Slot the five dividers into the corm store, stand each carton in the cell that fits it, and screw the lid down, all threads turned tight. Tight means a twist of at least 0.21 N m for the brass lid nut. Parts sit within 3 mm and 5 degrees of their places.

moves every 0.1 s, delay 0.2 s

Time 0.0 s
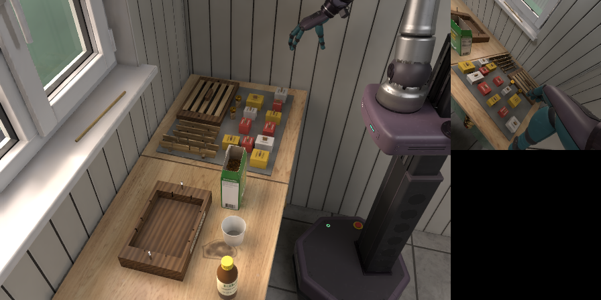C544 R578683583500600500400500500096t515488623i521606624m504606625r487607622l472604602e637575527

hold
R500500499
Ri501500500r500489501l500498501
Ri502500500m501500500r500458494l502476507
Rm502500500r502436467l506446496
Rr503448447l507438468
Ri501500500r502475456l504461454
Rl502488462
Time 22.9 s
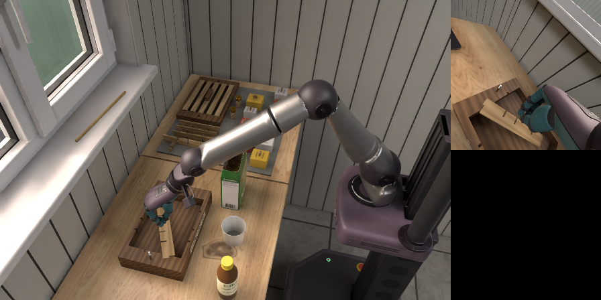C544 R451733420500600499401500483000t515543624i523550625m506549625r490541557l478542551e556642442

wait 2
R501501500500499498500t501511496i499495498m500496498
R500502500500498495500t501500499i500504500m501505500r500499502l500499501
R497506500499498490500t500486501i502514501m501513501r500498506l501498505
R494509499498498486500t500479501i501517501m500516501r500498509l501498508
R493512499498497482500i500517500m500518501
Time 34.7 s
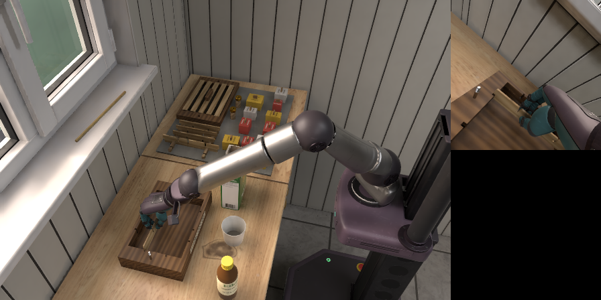C544 R444747425492600501402492516000t514537624i524553625m506551625r490543556l478542551e551651424

hold
hold
Rt500512496i499497499m500493496
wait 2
R502500500500501501500
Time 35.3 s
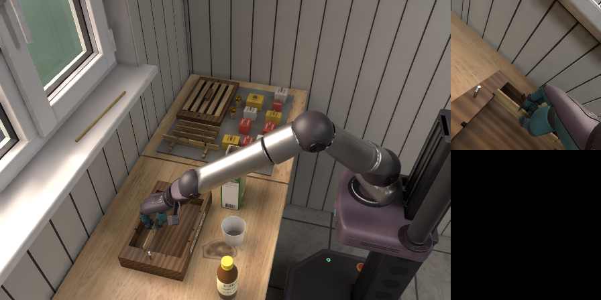C544 R444747425492600501402492516000t514537624i524553625m506551625r490543556l478542551e551651424

R502502500
R501503500
R500503501
R500501501
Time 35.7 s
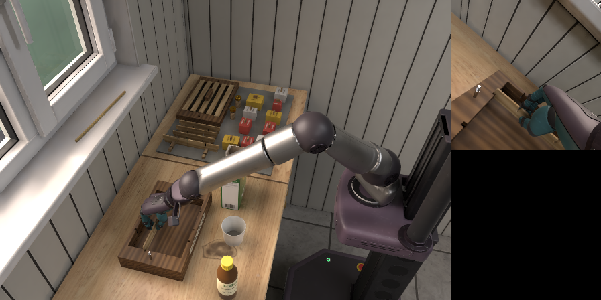C544 R444748425492600501402492517000t514537624i524553625m506550625r490543556l478542551e551651423

R502500500
R503501499
R505501499
R504501500
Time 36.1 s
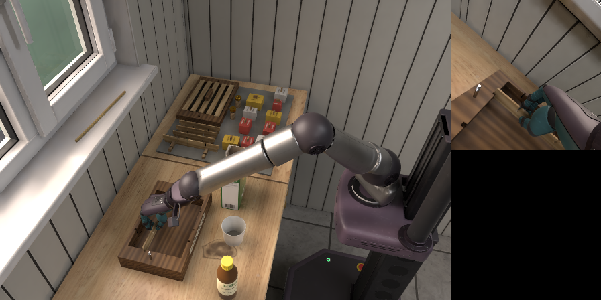C544 R444748425492600501402492517000t514537624i524553625m506551625r490543556l478542551e551652423

R502501502
R500501502
Rt501512496i499496498m499492495
hold
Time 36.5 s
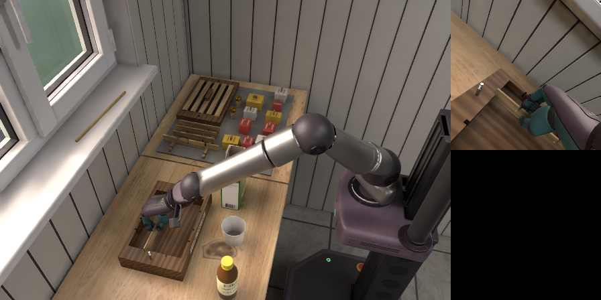C544 R444749424492600501402492517000t514537624i524553625m506551625r490543556l478542551e551651422

hold
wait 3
R500499501500499501500
R499499502500498501500
R498499502
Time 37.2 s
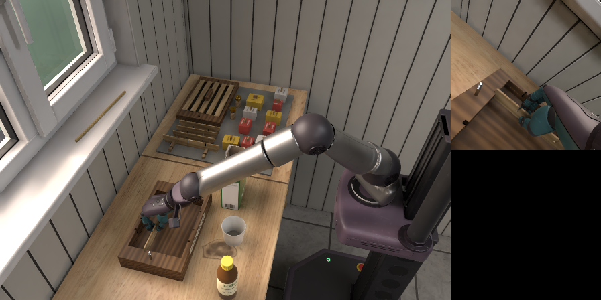C544 R444749424492600501402492517000t514537624i524553624m507551624r490543556l478542551e551652422

R498500502
R497499501
R497499500
R498499500
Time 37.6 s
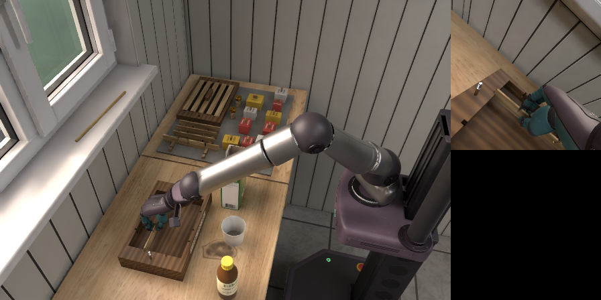C544 R443749425491600501402491515000t514537624i523553624m506550624r490543556l478542551e550652423

Ri500499500m499495497
R501500501
R502500502
R503500502t502515495m500496498
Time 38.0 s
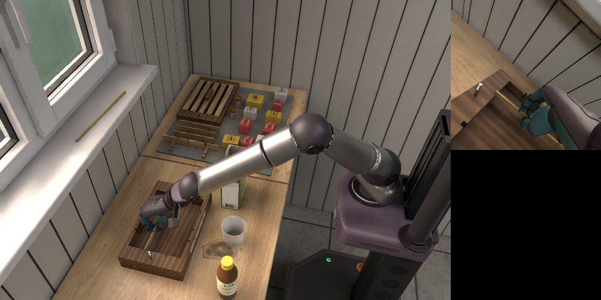C544 R443749424491600501402491515000t514535624i523552624m506549623r490543556l478542551e550652423

hold
R502499501
R501499500i499497499m499494497
hold
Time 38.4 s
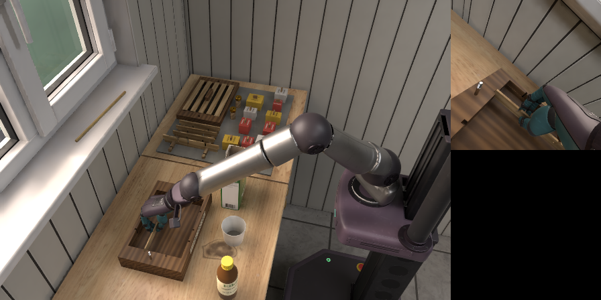C544 R443750425491600501402491515000t515536624i524553625m506550624r490543556l478542551e550652423

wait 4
R501500500499500499500
R500502501499500497500
R500505501499500495500
R500506501499500493500
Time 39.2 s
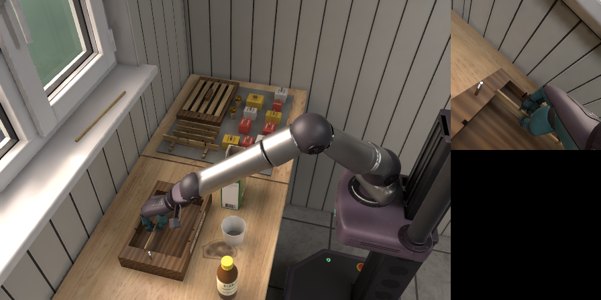C544 R443750424491600500402491515000t515537624i523553625m506550624r490543556l478542551e550652423

R499507501498500493500
R499506501498500493500
R500505501498500494500
R501503501
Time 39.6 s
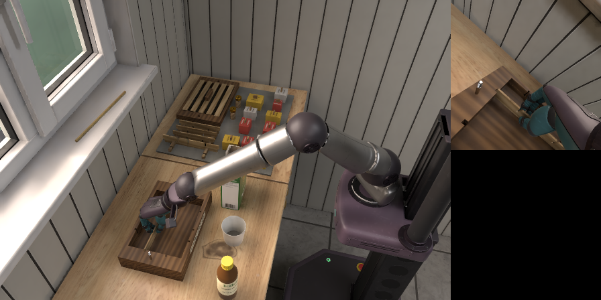C544 R443752424498600499401498515000t515537624i523553625m506550624r490543556l478542551e547654426

hold
hold
Rt500514495m500495498
hold
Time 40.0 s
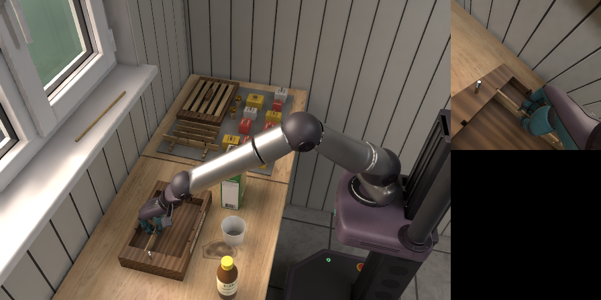C544 R443753424503600497401504515000t515537624i523553625m506550624r490543556l478542551e546655428

hold
Rt500507498i500498500m500497499
Rt500499500i500499500m500499500
Rt500498500i500502500m500502500
Rt500496500i500505500m500504499
Rt500495500i501509501m500510500r500499502l500499501
Rt500495500i500507500r500498506l501498505
Rt500499500m500507501r500499504l500499503
Rr500499503l501498505
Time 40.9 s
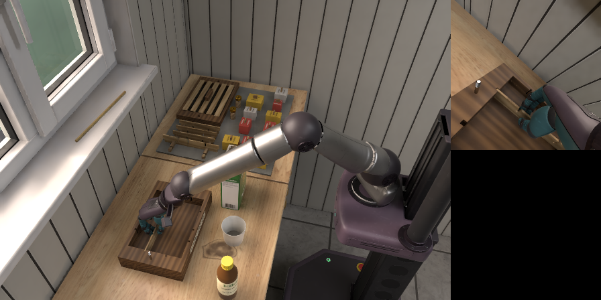C544 R443754425503600497401504515008t514533624i524558625m506555624r490542556l478542551e545655429

Ri500501500r500499505l501499504
hold
R501496501r500500504
R501491500l500500501
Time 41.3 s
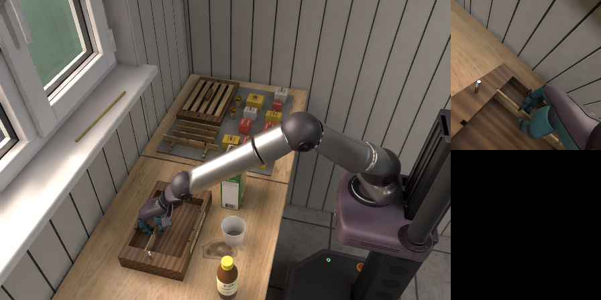C544 R443754425503600497401504515015t514531624i524561625m506562625r490540562l479539557e545655428

R501484500r500500501l500500501
R502477500
R503467507
R505455518
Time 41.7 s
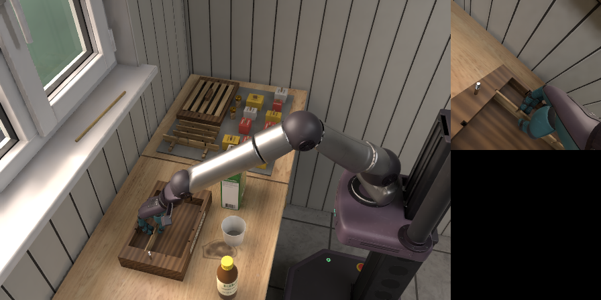C544 R443752425503600497401504515015t514532624i524562625m506562625r490540565l479539559e546654429

R508446532500501500500
R511441545500503500500
R514444556499510500500
R515454567498518500500
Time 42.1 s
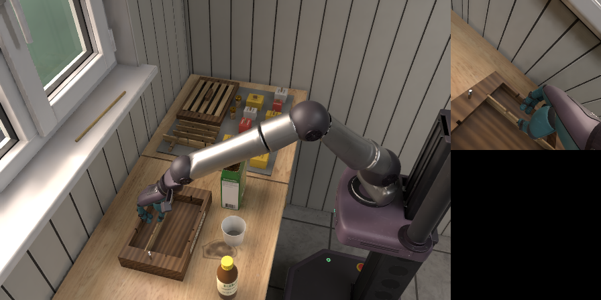C544 R444739429503600497401504516015t515532624i524562625m506562625r490540566l479539559e551648432

R517468572497527501500
R517482572497533501500
R516492567498536502500
R515497564498536502500
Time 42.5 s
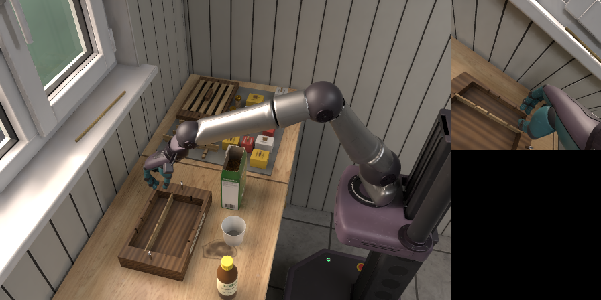C544 R448724446503600496404504528015t515532624i524562625m506562625r490540566l479539559e558640439

R514500562499537503500
R514500562499537503500
R514500562499537503500
R514499563499536503500
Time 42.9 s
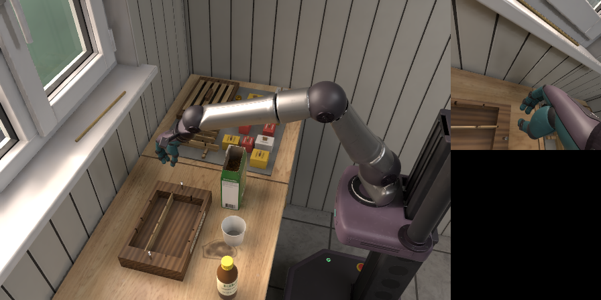C544 R454721471497600492426503568015t514532624i524562625m506562625r490540566l479539559e559640437

R515499563500536503500
R515500563500537503500
R515500562501537503500
R514501562501537503500
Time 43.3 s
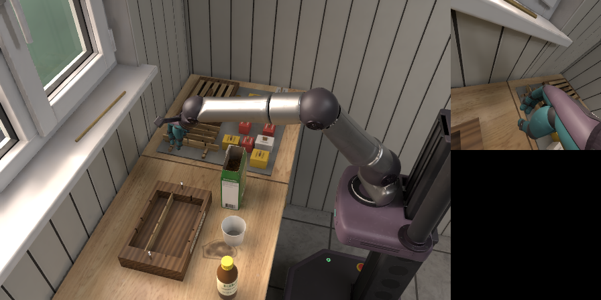C544 R457721489491599493456502590015t514532624i524562625m506562625r490540566l479539559e554644435

R513508560501536503500
R513522557501534503500
R511540545501527503500
R509554529501517502500
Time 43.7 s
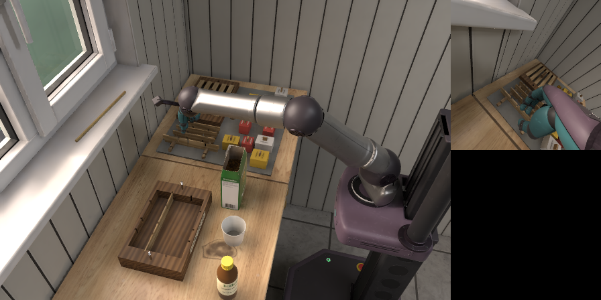C544 R462721513485599500503501600015t514532624i524562625m506562625r490540566l479539559e546652439

R506556513501508501500
R504546504
R503531500
hold
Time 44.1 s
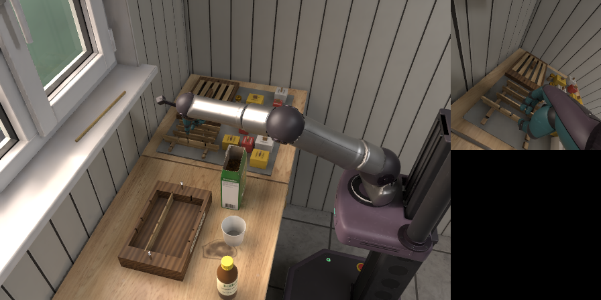C544 R465734524483598504527500596015t514532624i524562625m506562625r490540566l479539559e538663443

hold
R501501500
hold
hold
